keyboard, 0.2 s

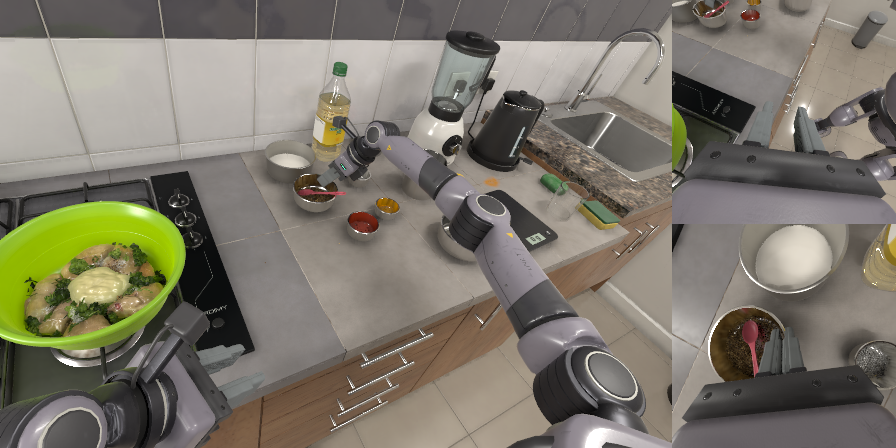R 68 572 772, -49 84 23, 48 4 88, 6. L -40 438 197, 52 63 58, 69 9 -72, 32. Camera 624, 12 68 72, 99 -17 0

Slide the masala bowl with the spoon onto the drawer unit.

R> x6
